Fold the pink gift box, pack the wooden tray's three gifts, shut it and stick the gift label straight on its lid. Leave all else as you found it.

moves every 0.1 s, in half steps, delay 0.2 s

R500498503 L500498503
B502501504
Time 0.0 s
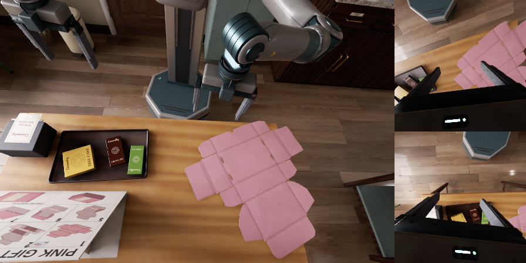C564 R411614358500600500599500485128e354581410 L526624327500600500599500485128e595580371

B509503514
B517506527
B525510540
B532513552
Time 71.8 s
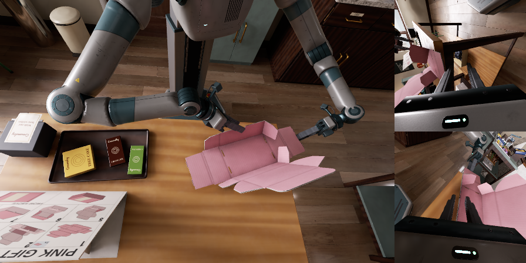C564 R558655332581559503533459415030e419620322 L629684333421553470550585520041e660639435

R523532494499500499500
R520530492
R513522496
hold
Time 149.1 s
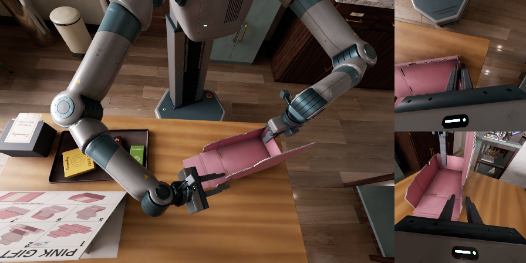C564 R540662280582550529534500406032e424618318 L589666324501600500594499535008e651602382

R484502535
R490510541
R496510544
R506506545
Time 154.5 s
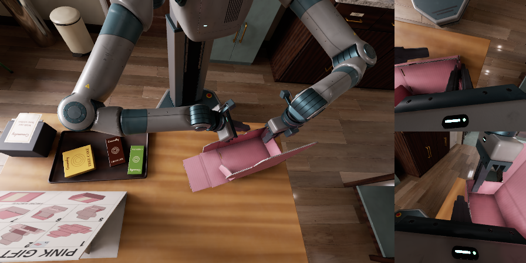C564 R567658333581556520524500403000e428620317 L589666324501600500594499535008e651602381

R507498487
R507498487
R508498483
R510498484
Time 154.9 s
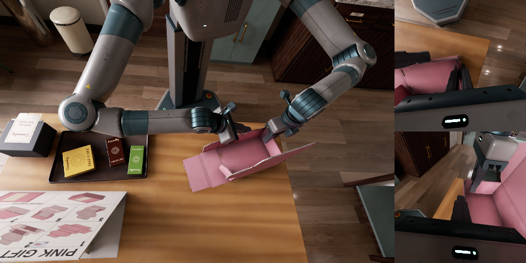C564 R568658331581556520524500403000e429619316 L589666324501600500594499535008e651602381

R508498486
hold
L497512508
hold
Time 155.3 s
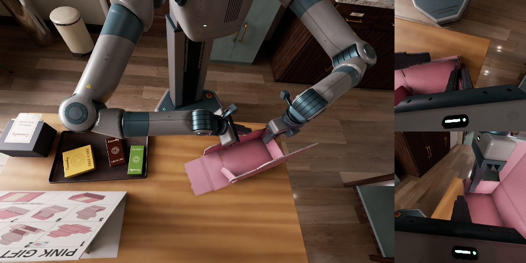C564 R568658329580556521525501403000e430619316 L590666323501600500593499537009e651603382

hold
R508498503499506499500 L497508508504504499507
R510498513499508496500 L497506508
R514496520500508494500 L497504508
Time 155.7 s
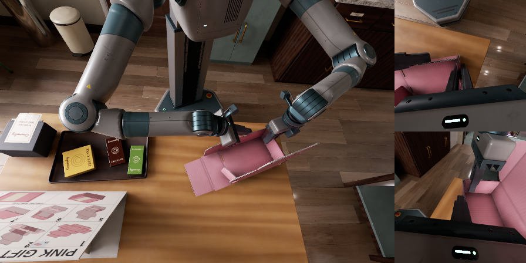C564 R568658329580556521525501403000e430619316 L590666323501600500593499537009e651603382

R516496524500506494500
R518494521 L497504508
R523494517
R528494514
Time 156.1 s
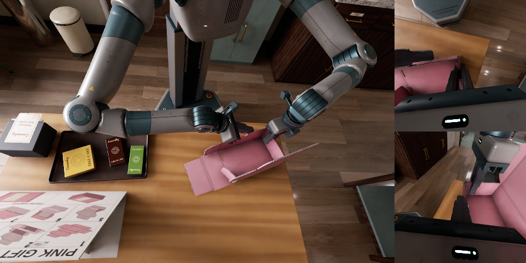C564 R571658332582554518521500402000e430622317 L590666323501600500593499537009e651602381

R533496513500502500500e534510494 L499504507501502499507
R533498513
R533498510
R531500508
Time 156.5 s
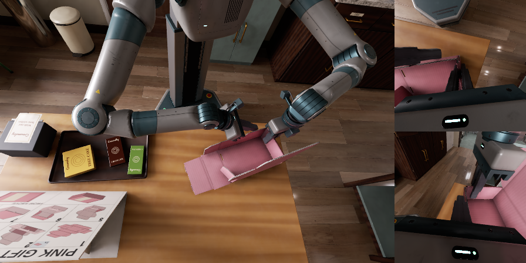C564 R575657334583553517520500402000e434625317 L589666324501600500593499536009e651602381

R528498506
R523498494
R517498486
R513498482
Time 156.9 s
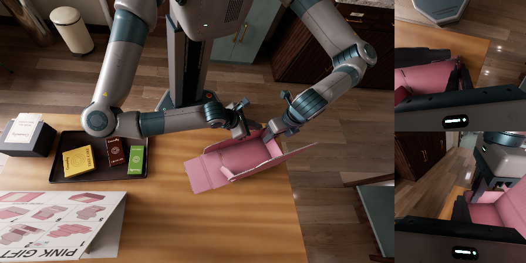C564 R580657335583554517520500402000e440627316 L590666324501600500593499536009e651602382

hold
hold
R506498489
hold
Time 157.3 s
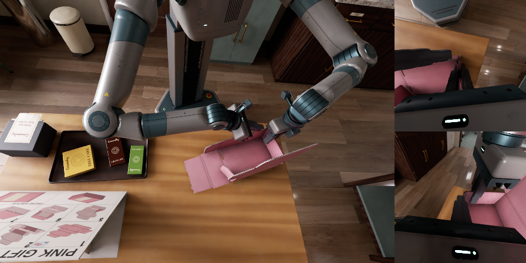C564 R581657334582554518521501402000e441626315 L590666323501600500594499535009e651602382

hold
R506498489 L493504510
R506498486
R504498484
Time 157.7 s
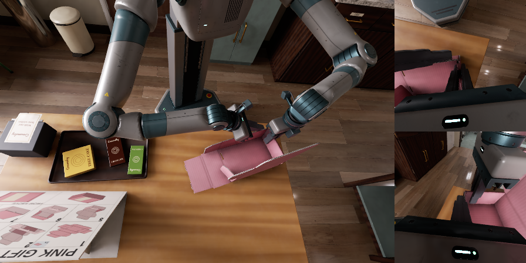C564 R582657334582554518521501402000e442626315 L590666323501600500593499535009e651602382

R504498482
hold
hold
hold
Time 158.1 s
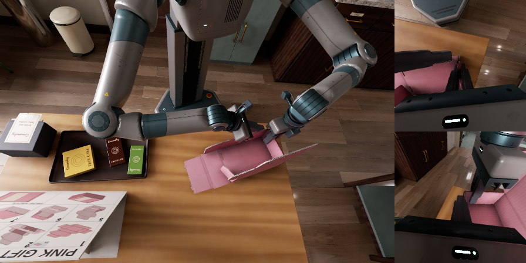C564 R582657333582554519521501402000e442625315 L590666323501600500593499536009e651602382

hold
hold
hold
hold
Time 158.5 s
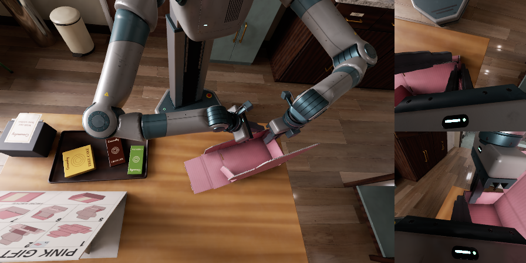C564 R582657333582554519521501402000e442625315 L590666323501600500593499536009e651602382

hold
hold
hold
R499498493
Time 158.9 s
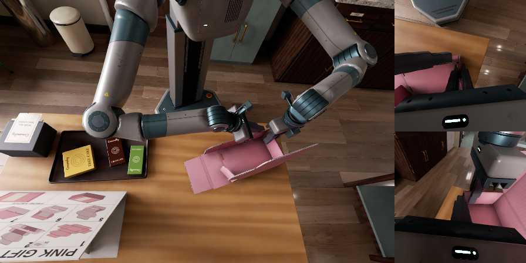C564 R582657332582554518521501402000e442625315 L590666323501600500593499536009e651602382

R475488500
R449474506
R431454493499502499500
R432444480
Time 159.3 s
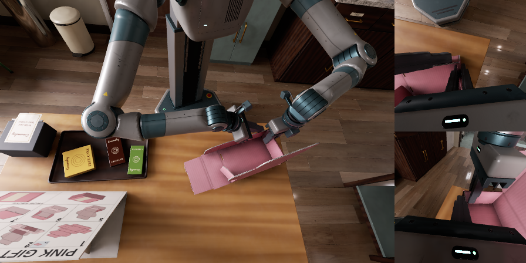C564 R580657332583554517520500402000e441625315 L590666324501600500593499536009e651602382

R452448458501506493500e442452499
R477460443500510486500
R506480438503516477500
R528490441503522472500
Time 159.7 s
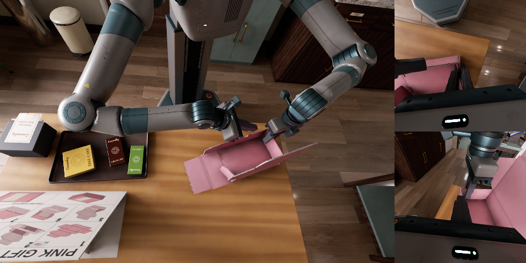C564 R570648328584552515518500402000e429618316 L589666324501600500593499536009e651602382

R547496445503526469500
R559498449501526467500
R572502451501520476500
R582504455
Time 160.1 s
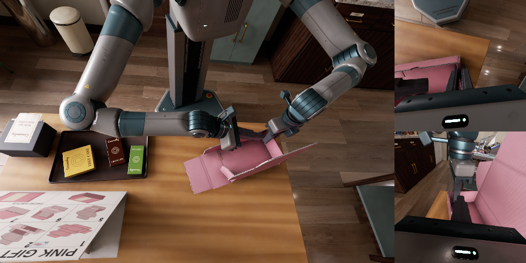C564 R575647317592538505506500400000e427622319 L589666324501600500593499536009e651602382

R589506470e588530486
R588508489
R562508503
R534504506
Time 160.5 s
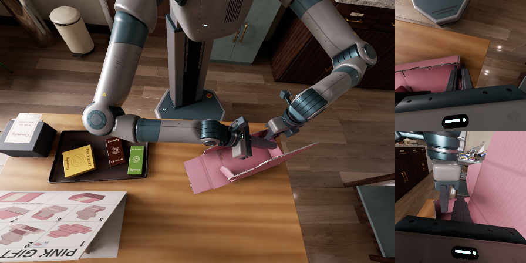C564 R588648310595530500500500400000e438632320 L589666324501600500593499536009e651602382

R510500504
hold
hold
hold
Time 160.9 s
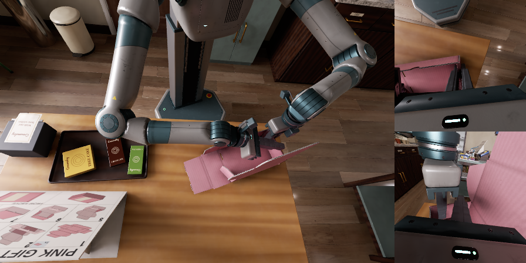C564 R594648310595530499499500400000e446635320 L589666324501600500593499536009e651602382

R501502501
R503506503
R503510503
R501510504
R500508503
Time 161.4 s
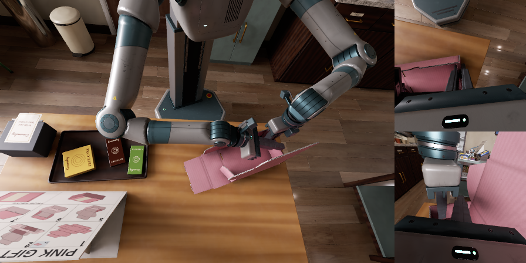C564 R594649310595530499499500400000e446635320 L589666324501600500593499536009e651602382

R500510503500500500500
R500512503
R500514503
R500518503
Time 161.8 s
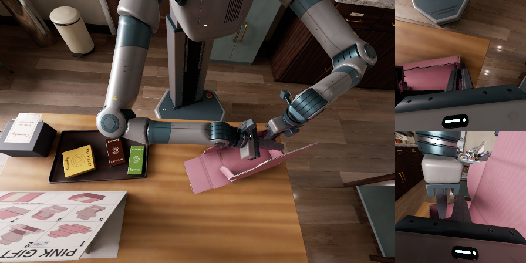C564 R594650311596529499499500400000e446636321 L589666324501600500593499536009e651602382

R500520503
hold
hold
hold
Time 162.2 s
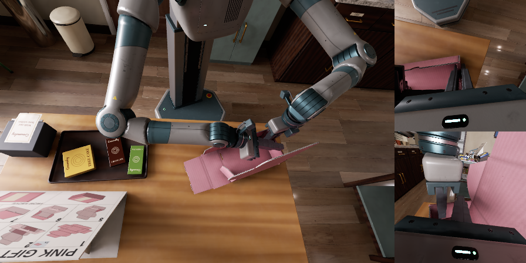C564 R594650311596528499499499400000e445636321 L589666324501600500593499536009e651602382

R500522503
R499526504
R500528506
R500530506
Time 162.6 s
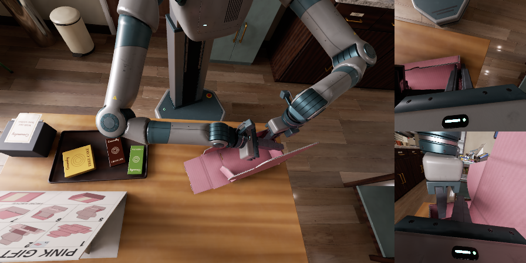C564 R594650311596527499499499400000e445636321 L589666324501600500593499536009e651602382

R500534506
R500536506
R500540506
R500542506
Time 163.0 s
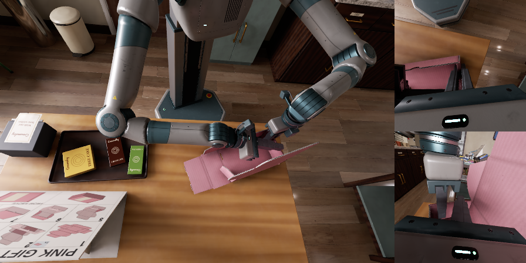C564 R594650311597526499499499400000e445637321 L589666324501600500593499536009e651602382

L499502504503502500507
R501540504 L499500504
hold
hold
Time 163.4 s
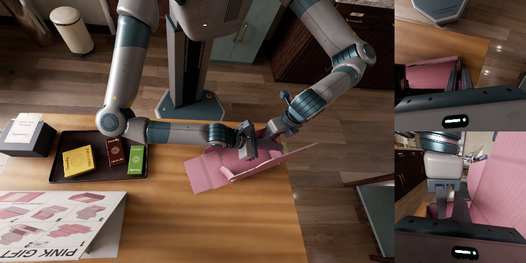C564 R594651310597525499499499400000e445637321 L589666324501600500593499536009e651603382

hold
hold
R496512504e501490493 L500502503503500500492
R484488504 L500504503501500501500
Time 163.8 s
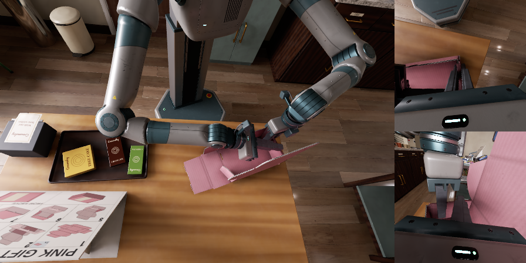C564 R594651310597525499499499400000e445637321 L589666324501600500593499536009e651603382

R455476503 L501506504
R422470504 L501510504
R402472507499494507500 L500510506501500501500
R401482511499486510500e411398473
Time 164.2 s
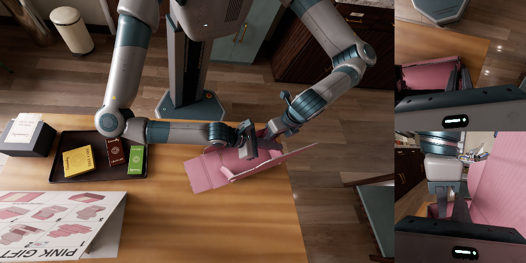C564 R592650311596528499499500400000e443635321 L590666324501600500593500536009e651603382

R401486514499480513500
R402490516500478514500
R401494520500478517500
R401496520499480516500
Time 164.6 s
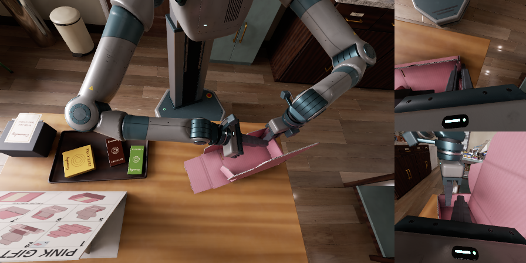C564 R575646312594533504505499400000e428622318 L590666324500600500593500536009e651603382

R400498521499480513500 L499510504
R400500521500482511500
R400502521499482510500
R401504520499484510500
